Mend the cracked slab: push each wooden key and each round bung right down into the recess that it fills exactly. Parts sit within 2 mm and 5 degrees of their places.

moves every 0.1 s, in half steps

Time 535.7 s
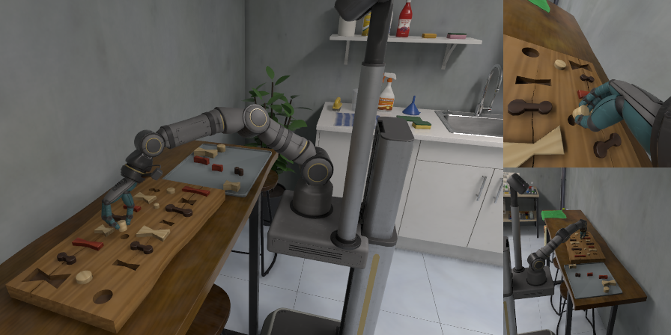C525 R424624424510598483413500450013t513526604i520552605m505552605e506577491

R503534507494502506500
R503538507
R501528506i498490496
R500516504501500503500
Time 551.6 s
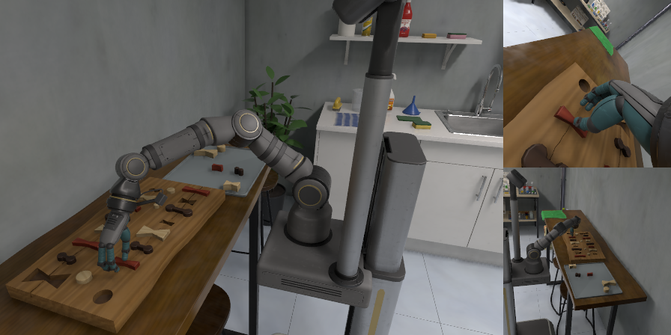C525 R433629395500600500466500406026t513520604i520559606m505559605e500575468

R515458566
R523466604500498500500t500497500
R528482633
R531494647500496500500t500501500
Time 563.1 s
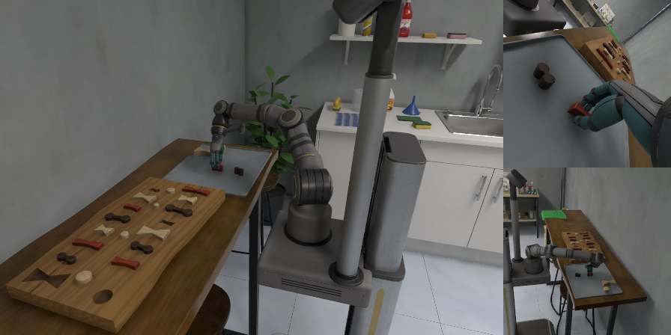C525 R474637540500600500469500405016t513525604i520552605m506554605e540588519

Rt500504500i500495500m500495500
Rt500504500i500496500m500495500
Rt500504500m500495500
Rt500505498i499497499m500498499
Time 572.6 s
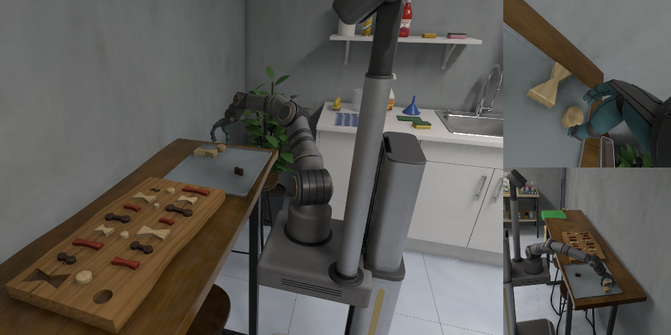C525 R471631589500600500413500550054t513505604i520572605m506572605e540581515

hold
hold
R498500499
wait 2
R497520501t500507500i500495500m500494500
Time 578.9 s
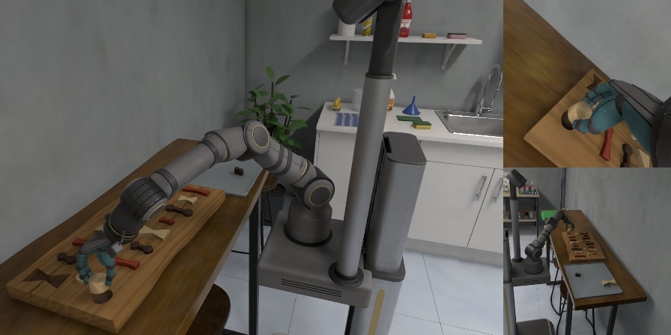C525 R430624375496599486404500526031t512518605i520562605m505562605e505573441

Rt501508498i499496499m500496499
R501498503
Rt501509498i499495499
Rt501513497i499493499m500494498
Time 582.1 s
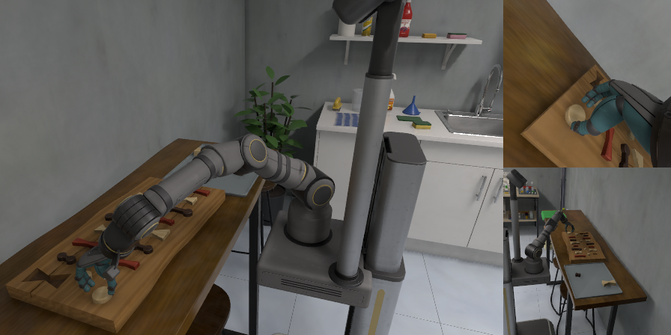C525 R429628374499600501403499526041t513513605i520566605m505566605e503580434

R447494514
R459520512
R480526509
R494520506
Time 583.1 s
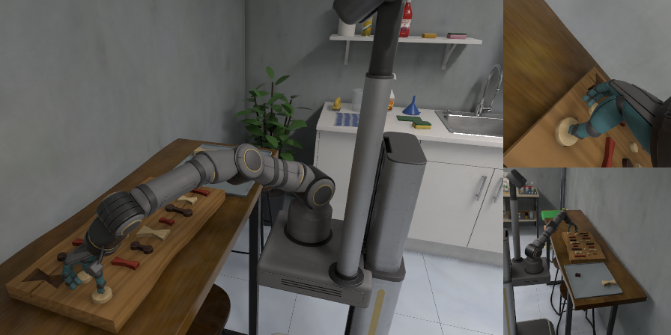C525 R422630376500600500403500526049t513508605i520570605m505570605e500585432

R511466528502510501500t499505500
R528458562499522502500t499505500i500495500m500495500e514442549
R546462597499534502500t500504500i500495500m500496500e525420574
R558478623500544500500t500501500i500499500m500499500
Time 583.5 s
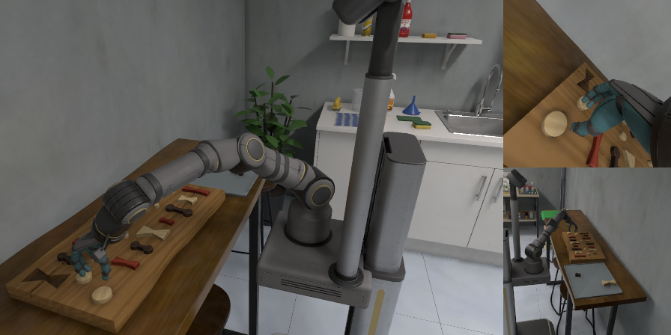C525 R425625383500600500406500535038t513513605i520564605m505564605e502578438

R564488636500548500500t500504500i500498500m500498500
R564494639501550498500t500501500i500499500
R565498642501552498500t500504500i500497500m500498500
R567498643501552498500t501510498i499494499m500495499
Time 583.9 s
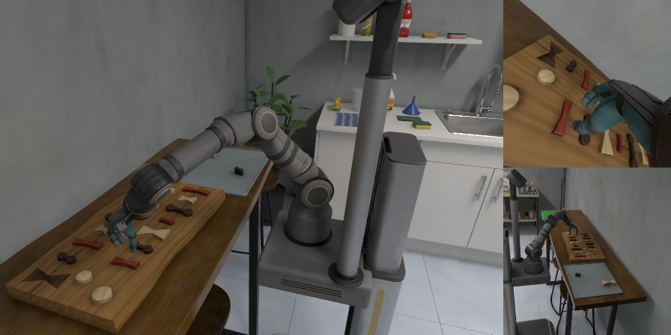C525 R435624404499600499419500558034t513516605i520562605m505562605e511565450

R567498643501552498500t500501500i500499500m500499500
R565498642501552498500i500501500m500501500
R563498641501552498500
R562498640501552498500i500502500
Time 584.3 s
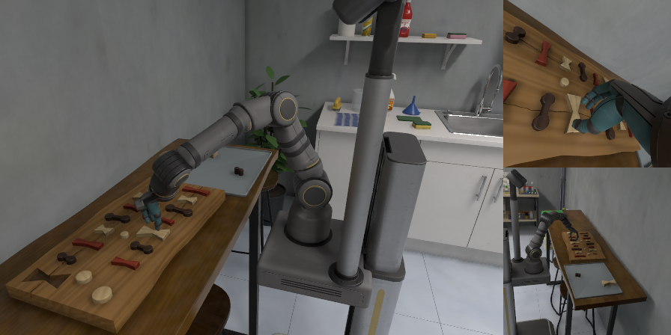C525 R444623424499600500435500576030t513518604i520561605m505561605e524556456

R562500640501552498500
R562500640501552498500
R563502638501552498500
R564500636499552497500
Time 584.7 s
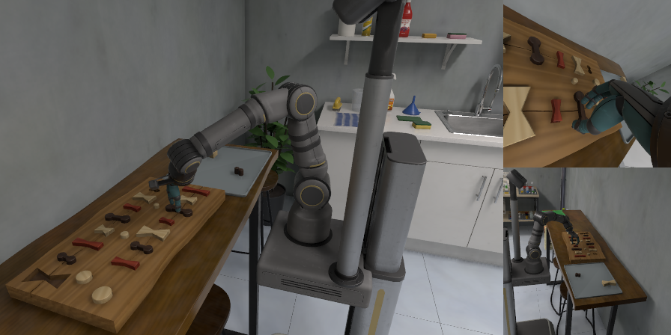C525 R455624448499600500462500593032t513517605i520562605m505562605e535552458

R564500636499552497500
R564498636500552500500
R564498636500552500500
R564500636501550498500
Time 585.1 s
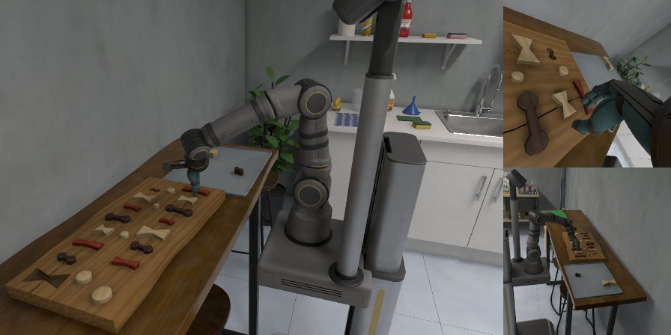C525 R465624470499600500490500599032t513517605i520562605m505562605e544551459

R561502637501550498500
R560502634501550498500
R560500634501550498500
R564498632500552500500
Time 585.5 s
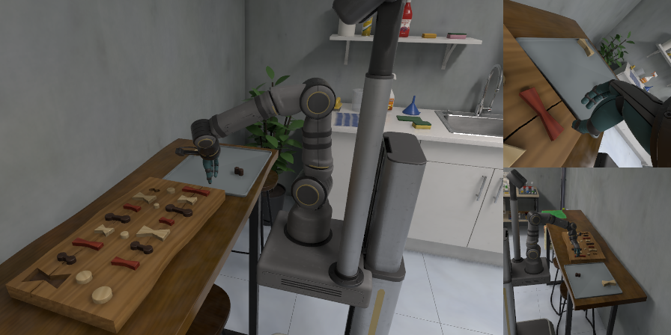C525 R474624492500600500517500599032t513517605i520562605m505562605e547551459

R566498633500550500500
R565500634500550500500
R562504635501550498500
R560514634503550499500
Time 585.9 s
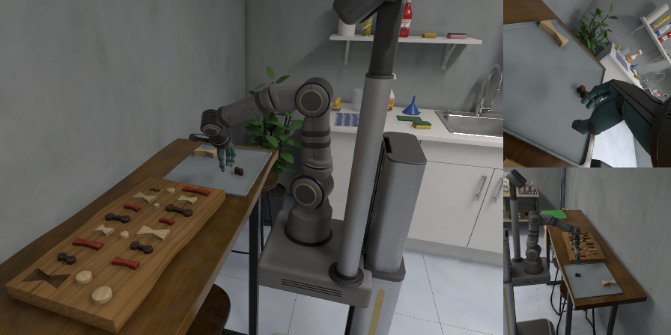C525 R485624513500600499544501590032t513517605i520562605m505562605e546551462

R557524627503548499500
R547538602503538499500
R533548575501528498500
R520540543
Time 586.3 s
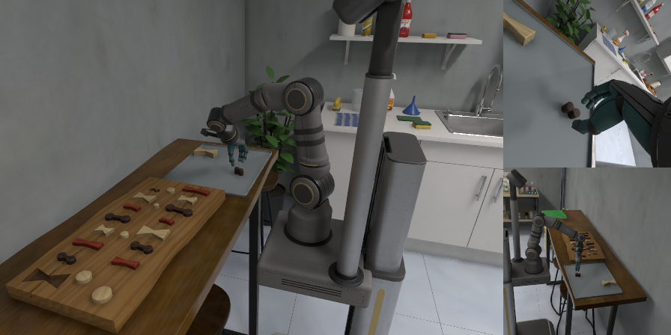C525 R493629531500600500563500578032t513517605i520562605m505562605e540552468

hold
hold
hold
hold
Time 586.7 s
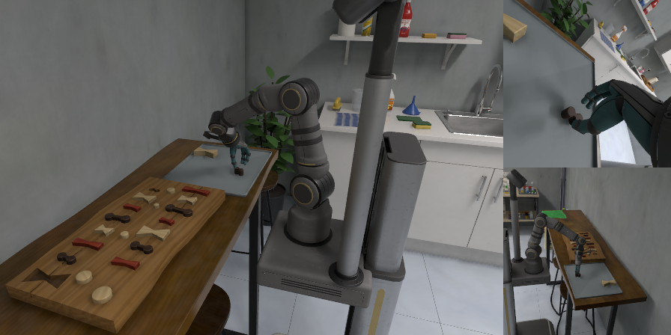C525 R494632533501600500565500576032t513517605i520562605m505562605e538552470

hold
hold
R497500501
hold
R498502499
R498500499
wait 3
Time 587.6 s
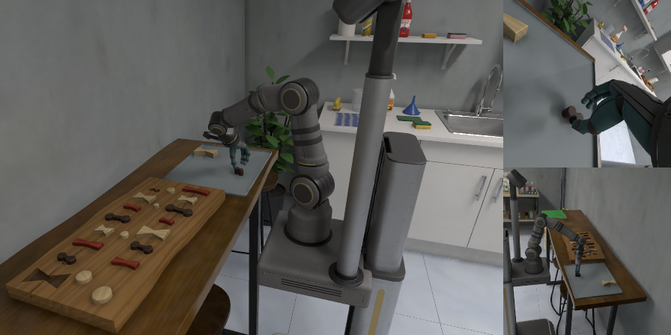C525 R494632533501600500565500576032t513517605i520562605m505562605e538552470

R497522501500498500500t500504500i500498500m500498500
R496540502500496500500t500509500i500492500m500492500
R496540502t500512500i500488500m500488500
R498528503499496502500t500508500i500491500m500491500
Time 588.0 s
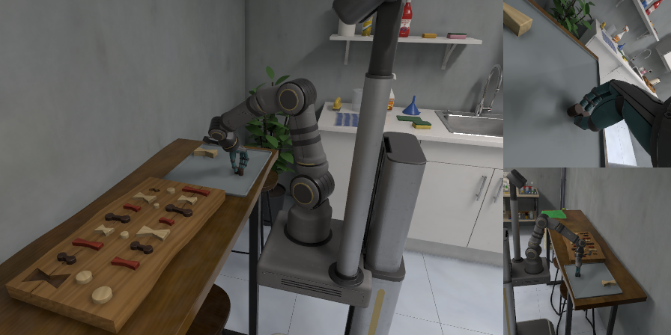C525 R493637533501600500564500577015t513526605i520554605m505554605e536553471

Rt501505498i500498499m500498499
Rt501511496i499496498m500496498
R499502502500500500500t502516494i499493497m499494497
hold
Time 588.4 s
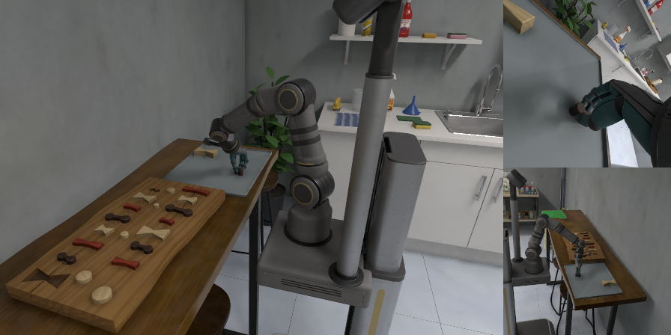C525 R493638533500600500563500577010t513530603i520552605m505552604e536553472

Rt501513496
hold
R500496500
R500482500m500494498
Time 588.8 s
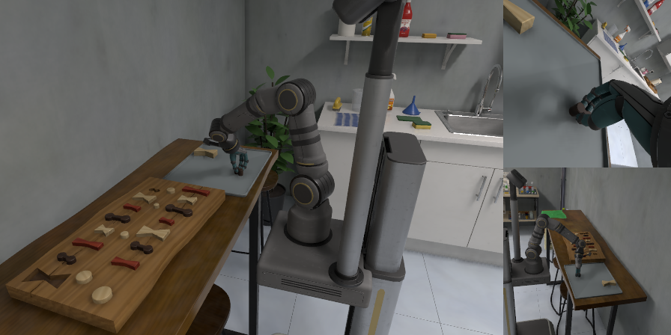C525 R493638533500600500564500577010t513530604i520552605m505552604e536553472

R497460498
R480432487502498501500
R459414475502494501500
R431420455502490504500
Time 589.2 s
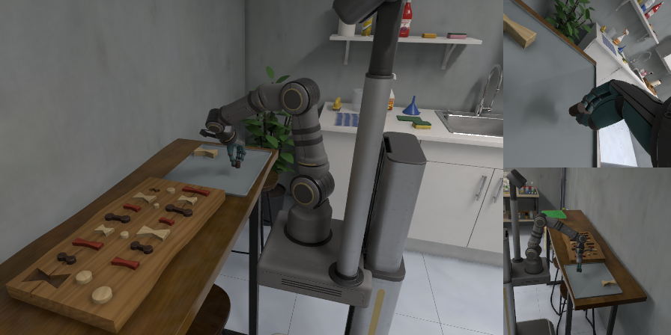C525 R490627531500600501562500578009t513530604i520552605m505552605e538552469

R409442439502486504500
R391468425504484505500
R381488419504482505500
R376498416503482507500e446516516
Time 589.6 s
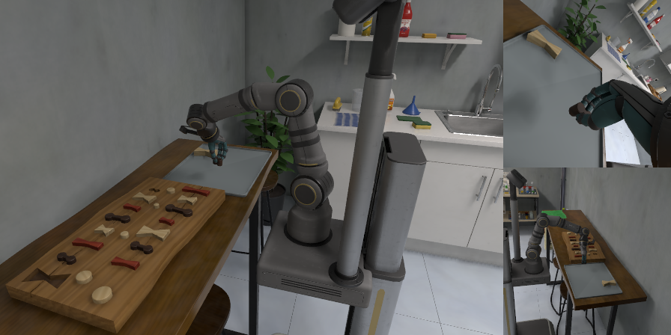C525 R473622519497600503555499583009t513530604i520552605m505552605e535553469

R376502416503482507500
R378502415503482507500
R381500414503482507500
R383500416503482507500
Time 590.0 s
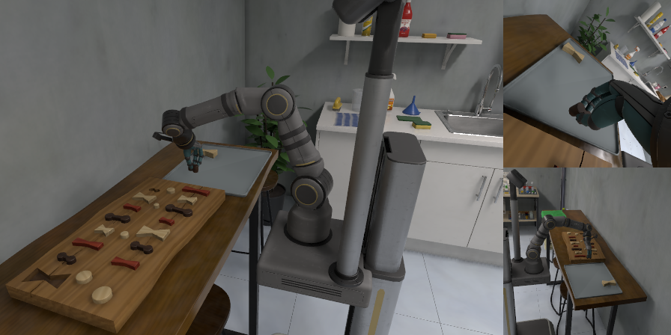C525 R453622506494600504547499588009t513530604i520552605m505552605e524557471

R382500417502482508500
R381500419502482508500
R383504423502482508500
R400512433501484506500
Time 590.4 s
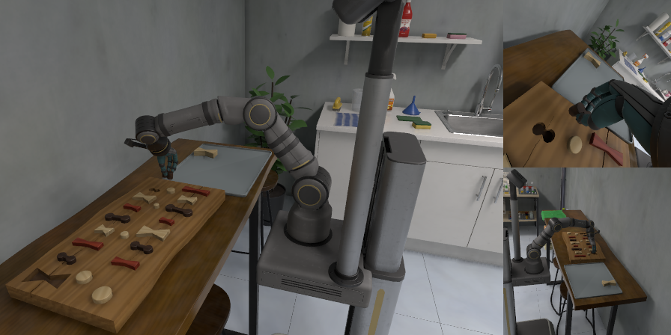C525 R434622493490599504538500593009t513530604i520552605m505552605e512564470

R422518447501488506500
R453516466
R477510484501496503500
R492504495
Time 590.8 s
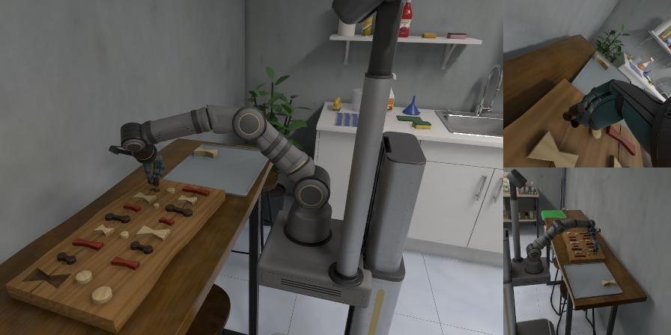C525 R426625487488599505534500594009t513530604i520552605m505552605e504570467

hold
hold
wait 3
Rt500512496m500493497
R502498504
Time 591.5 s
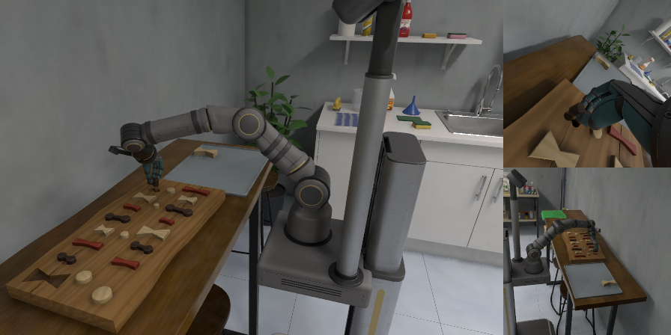C525 R426625487488599505534500594009t512530604i520552605m505551605e504570467

hold
hold
hold
hold
R498516499502502497500
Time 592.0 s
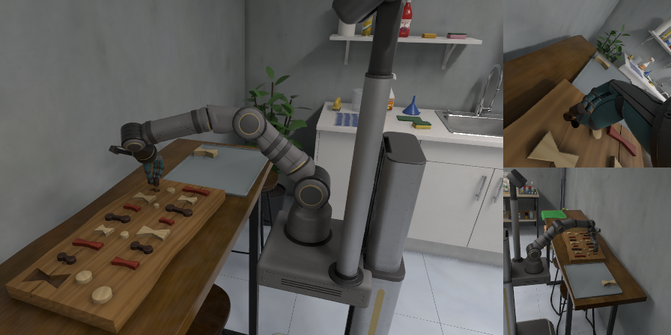C525 R426625487488599505534500594009t512530604i520552605m506551605e504570467

R498530499505504492500
R498534499
R500526500
R502514501502502497500
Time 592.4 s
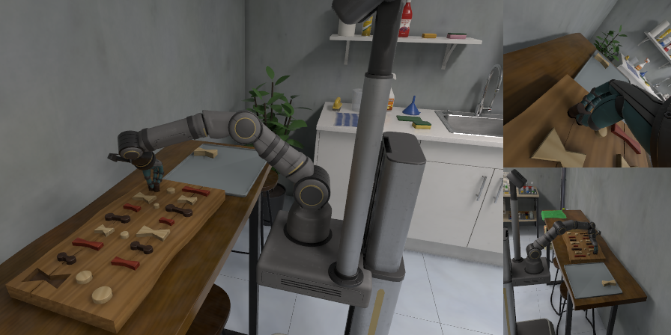C525 R426629487492599507535496593009t512530604i520552605m506551605e502573467

R503508502499500494500
R499506502495500485500
R495506504491500476500
R495506504492500479500
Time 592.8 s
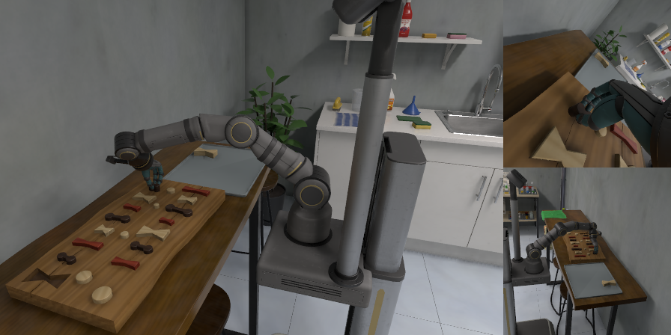C525 R426631487500600505535496593009t512529604i520552605m506551605e499576467

hold
hold
hold
hold
hold
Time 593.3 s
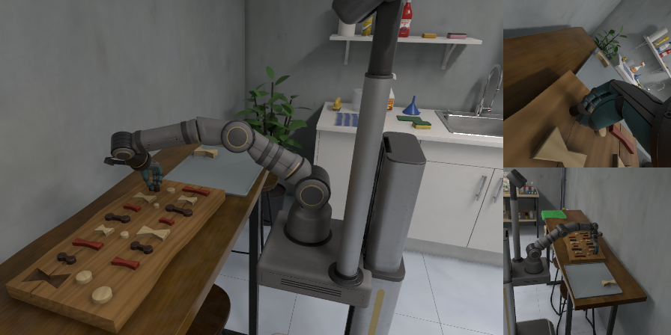C525 R426631487504600503535496594009t512529604i520552604m506551605e496579467

R499502502t501506498i499497499m500497498
R499506502t501500500i500499500m500499500
Rt500499500i500501500m500501500
R499500502t500499500i500502500m500502500
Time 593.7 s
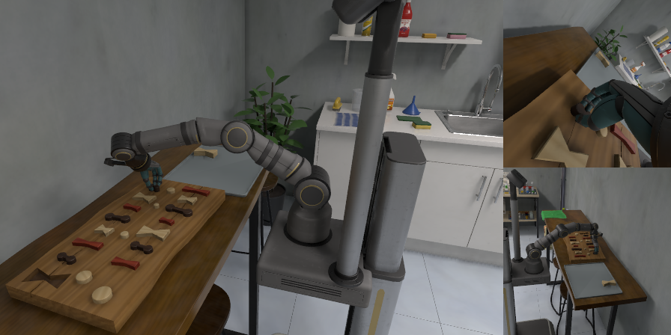C525 R426632487504600503535496594012t513527604i520553605m506552605e496579467

R502484504498500503500t500498500i500503500m500503500
R505472508493500507500t500498500i500503500m500503500
R511474521t500493500i500506500m500505500
R516488531i500504500m500505500
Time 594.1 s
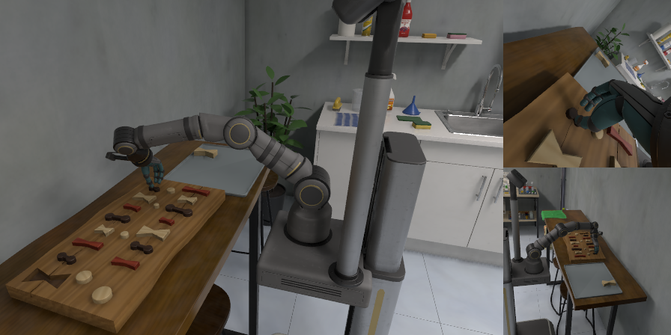C525 R426629489501600500535499594021t512524604i520557605m506556605e498577467

R513504529
R509514520t500497500e508494517
R504514509
Ri500501501
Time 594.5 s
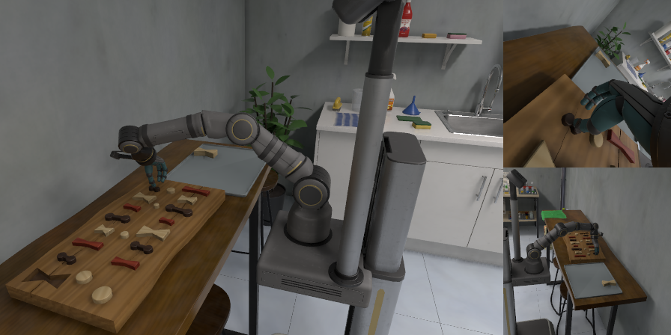C525 R428630491500600500535500594027t512519604i520559605m506559605e500575470

R501506503
R499506502500500500500
Rt501500501
hold
R501502503t501498501i500502500m500503501
R504486512t501497501
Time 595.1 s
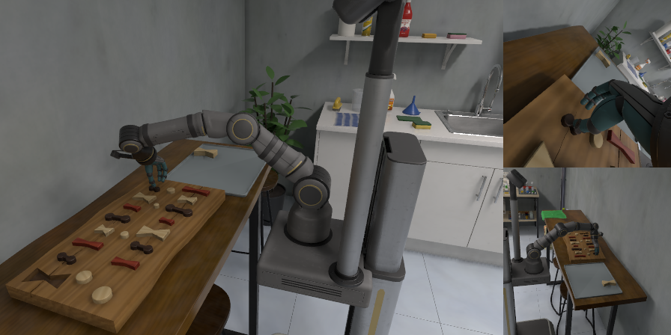C525 R428630492500600500535501594030t512518605i520561606m506560605e500575470

R509466527
R521460565t501498500
R534466601500498500500
R541482627t500500499
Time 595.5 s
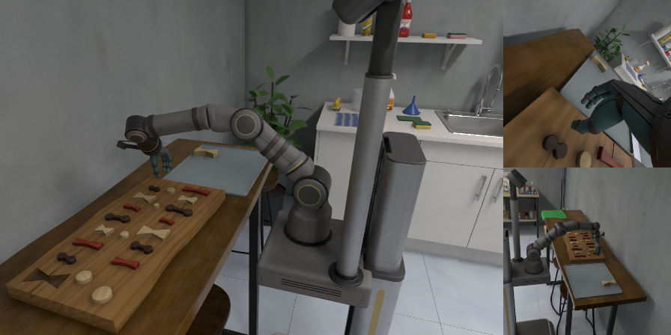C525 R431625502500600500535500594033t513516605i520562606m506562606e503572473

R546492639500496500500
R547498640
R549498641
R551498642502498501500
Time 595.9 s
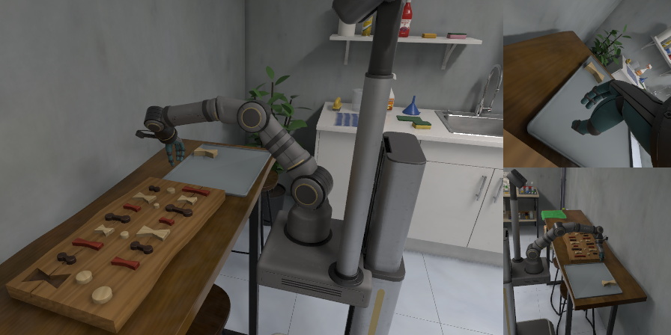C525 R438624524500600499533500594033t513516604i520562606m506562606e508569480

R549498641502498501500e526502549
R548498643
R545498643500496500500
R544498645
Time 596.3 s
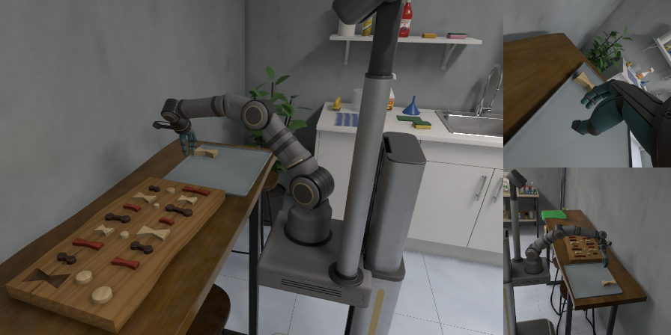C525 R445624547500600500532500595033t513516604i520562606m506562606e512570487

R544504645
R544516645502498501500
R544528641503496499500
R537542615
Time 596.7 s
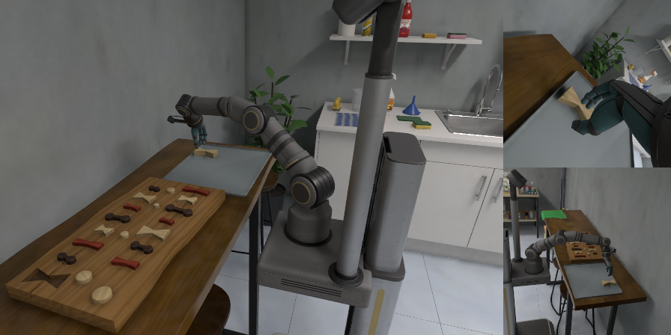C525 R452627569500600500530500595033t513516604i520562606m506562606e512577497

R528548581
R516538546
R508522521
hold
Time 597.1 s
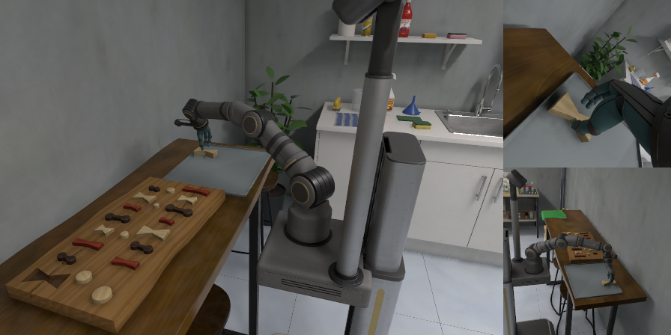C525 R455632577500600500530500595033t513516604i520562606m506562606e511582501

hold
hold
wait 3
R498500499
R499500497
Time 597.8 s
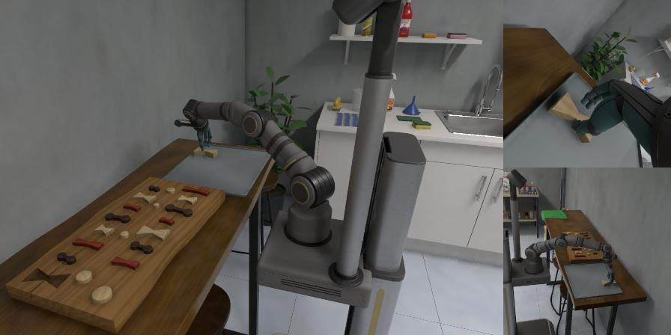C525 R455633577500600500530499595033t513516604i520562606m506562606e512582501

hold
hold
hold
R500518500t500503500i500496499m500496499
R499534502499502502500t500508500i500490499m500491499
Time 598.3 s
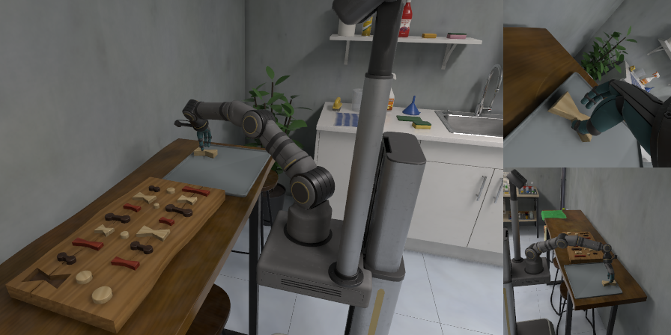C525 R455633577500600501530499595032t513516604i520561606m506562606e512582501

R501536503t500512500i500488500m500488500
R502526501t500504500i500497500m500497500
R502512501500500500500t500505499i500498499m499498499
Rt501510497i499496498m499496498
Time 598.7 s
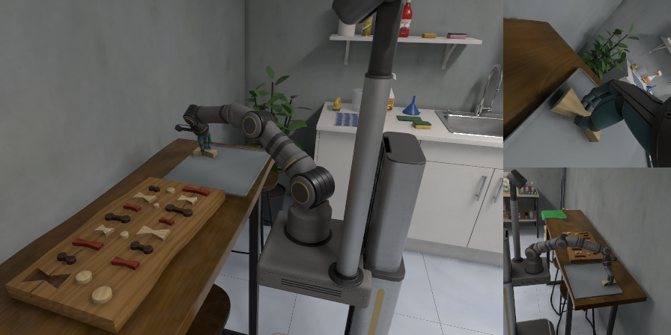C525 R455638577500600500530500595016t513524604i520553605m506554605e511583502

Rt501512497i499494499m499493498
Rt500508498i499495499m500495499
Rt500508498
Rt501509497
R500496500t501510497i499495498m500495498
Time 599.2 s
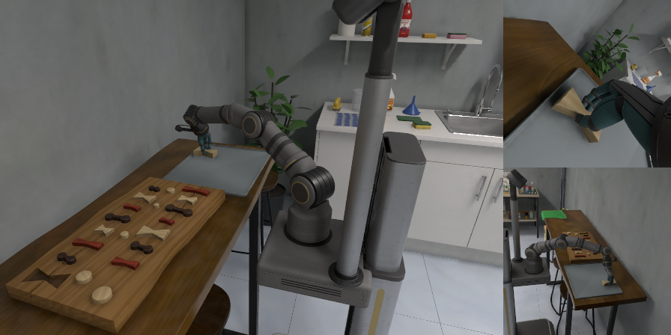C525 R455638577500600500530500595011t513527604i519551605m505551605e511583502

R500482500
R499462497t501510497i500494498
R495434485t501511497
R488414467500498500500
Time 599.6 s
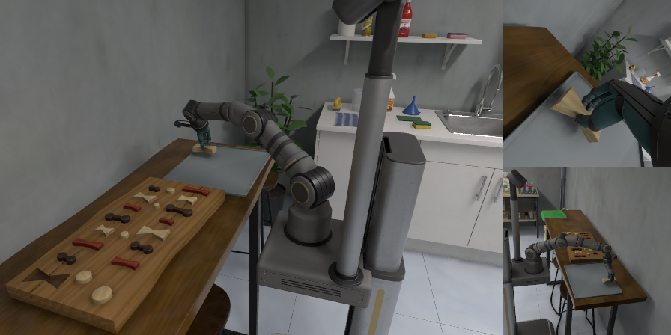C525 R455632576500600500530500595011t513527604i520551605m506551605e511582501

R475422435501498503500m499495498e509460470
R462440406501496503500m499494498e511450460
R454466384501494503500t501512496
R452480376501494503500
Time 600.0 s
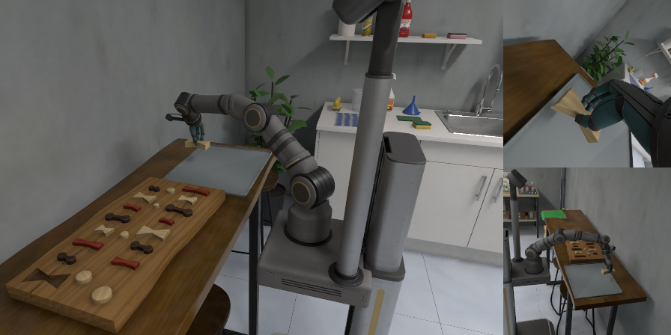C525 R449622562498600501528500596011t513527604i520551605m505551605e513575495

R452492373501494503500t501514495i498493498m500494497
R453498374501494503500
R453500374501494503500
R453500374
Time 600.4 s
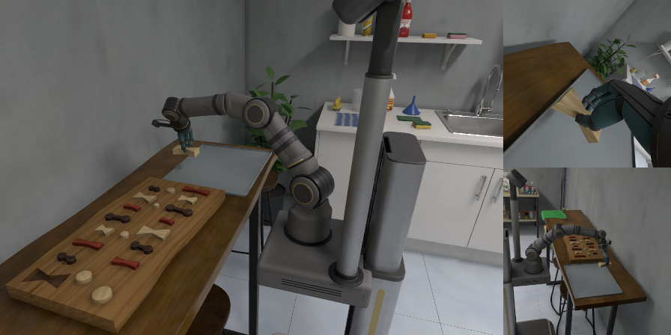C525 R441622542496600502525499597010t513528604i519551605m505551605e513569487

R454498373500496504500
R453498372500494504500
R452500373
R452504376499494502500e480506468
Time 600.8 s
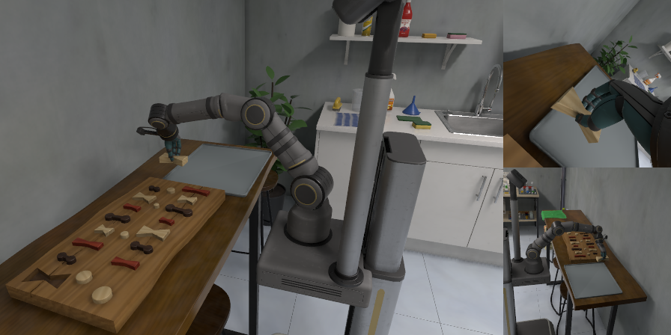C525 R434622521494600502522500597010t513528604i519551605m505551605e511567480

R458508394499496502500
R467512416501496503500
R479510447
R489506472
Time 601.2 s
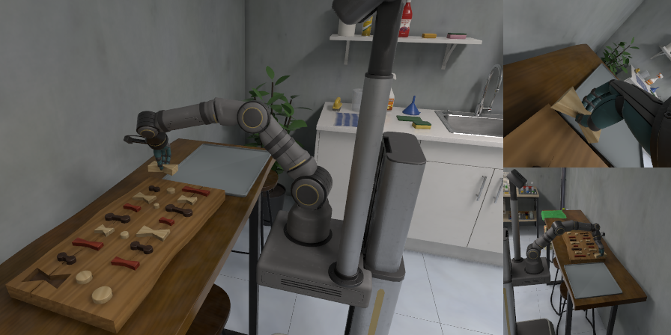C525 R428624508493600502520499598010t513528604i519551605m505551605e508568476

hold
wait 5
R501500503
hold
hold
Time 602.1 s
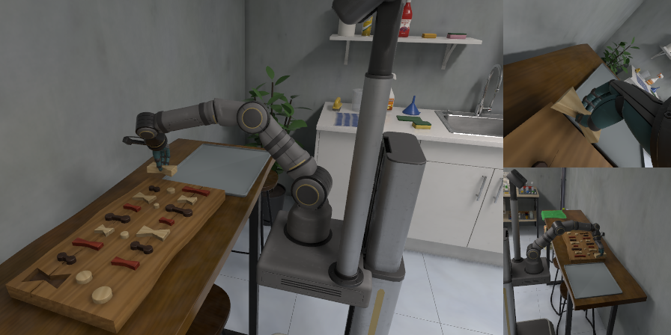C525 R428624508493600502520500598010t513528604i519551605m505551605e508569475

B500502500
Rt500513496 B500508500
B500516500
R499498497 B501525500
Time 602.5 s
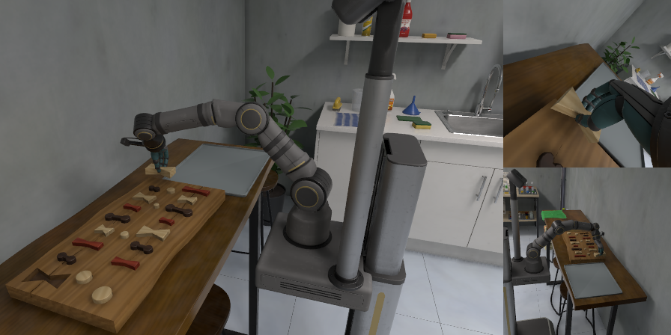C525 R427624504493600502520500598011t513528604i519551605m505551605e507569472

B501533500
B501541500
B500548500
B501554500
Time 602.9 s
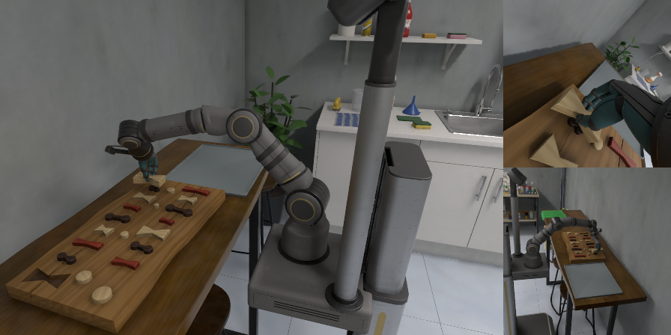C525 R422624486493600502520500598011t513528604i519551605m505551605e502569456

B501559500
B501564500
B501568500
B501570500
